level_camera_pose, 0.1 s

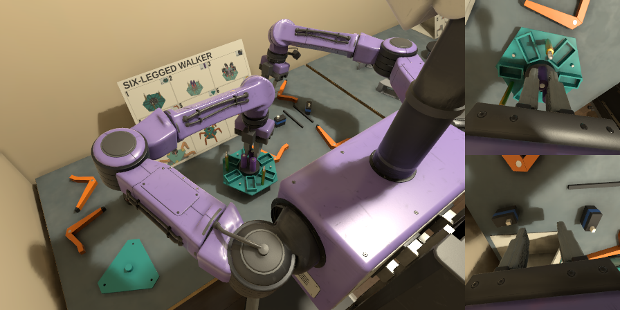R 119 664 861, -15 98 -13, 65 0 -76, 46. L 47 636 547, -1 100 -1, 89 0 -45, 17. Base. Camera 745, -1 77 64, 100 2 0
R530666465485598487565500424046 L512659387499600499589500455017 B500500500

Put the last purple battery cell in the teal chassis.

R531666463487598488564499423046 L512659387499600499589500455008
